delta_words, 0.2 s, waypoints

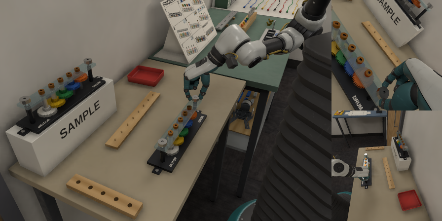R 99 519 787, 0 100 0, -100 0 2, 10, tips 10 29 126, 18 63 126, 7 44 71, -9 41 63, -21 41 57. Base. Camera 608, 0 59 81, 100 0 0

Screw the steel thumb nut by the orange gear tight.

R up 1 near 1 tipaway 0 close 10t507505498i498497498m500500500r500500500l500500499 B500500501
